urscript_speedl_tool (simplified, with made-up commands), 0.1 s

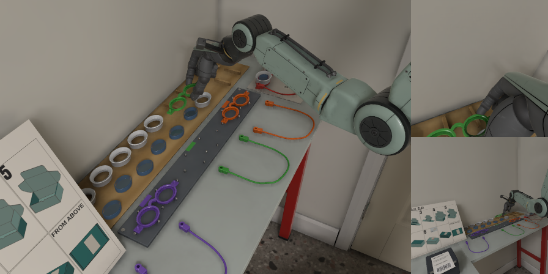R -36 621 904, -39 92 -9, -25 -1 97, 25, tips 20 25 149, 20 85 150, 8 53 76, -13 51 67. Base. Camera 1428, 0 66 75, 100 0 0

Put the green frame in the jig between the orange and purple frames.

speedl(in_tool([-0.001, -0.161, -0.004, 0.02, 0.04, -0.09]), a=5)
rq_move(233)
set_thumb([0.000, 0.000, 0.000])
set_index([0.000, 0.000, 0.000])
set_middle([0.000, 0.000, 0.000])
set_ring([0.000, 0.000, 0.000])
set_base([0.000, 0.000, 0.00])
